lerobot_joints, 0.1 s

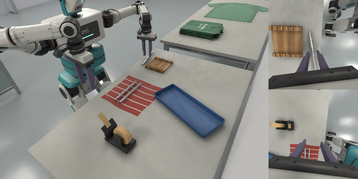R joints 130 43 -113 98 -61 92 -43, 447 -223 188, 0 0 -100, -100 -3 0, 65. L joints 77 89 -73 133 -88 93 -29, 306 360 36, 0 0 -100, -95 -31 0, 32. Torso joints 304. Base. Camera 1065 -519 659, -57 53 -63, 73 68 -8
{"right_j1.pos": 129.6, "right_j2.pos": 43.0, "right_j3.pos": -112.9, "right_j4.pos": 97.5, "right_j5.pos": -61.3, "right_j6.pos": 92.2, "right_j7.pos": -42.5, "right_grip.pos": 51, "left_j1.pos": 76.6, "left_j2.pos": 89.4, "left_j3.pos": -72.9, "left_j4.pos": 132.6, "left_j5.pos": -87.6, "left_j6.pos": 92.7, "left_j7.pos": -29.0, "left_grip.pos": 25, "t1.pos": 304.2, "forward.pos": 0.0, "left.pos": 0.0, "turn_left.pos": 0.0}

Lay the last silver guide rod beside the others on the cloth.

{"right_j1.pos": 129.6, "right_j2.pos": 43.0, "right_j3.pos": -112.9, "right_j4.pos": 97.5, "right_j5.pos": -61.3, "right_j6.pos": 92.2, "right_j7.pos": -42.5, "right_grip.pos": 49, "left_j1.pos": 76.2, "left_j2.pos": 89.4, "left_j3.pos": -73.2, "left_j4.pos": 132.5, "left_j5.pos": -88.1, "left_j6.pos": 92.2, "left_j7.pos": -29.1, "left_grip.pos": 28, "t1.pos": 304.2, "forward.pos": 0.3, "left.pos": -0.1, "turn_left.pos": 0.0}
